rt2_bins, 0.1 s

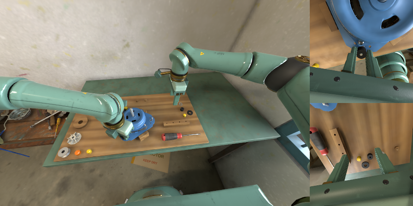R 512 -143 145, -1 1 -100, 100 -1 -1, 58. L 372 111 74, 0 0 -100, -49 -87 0, 20. Base. Camera 164 -8 522, 65 -7 -75, -11 -99 0

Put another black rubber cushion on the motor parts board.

0 128 128 128 128 128 128 121 128 129 140 128 128 128 255 128 128 128
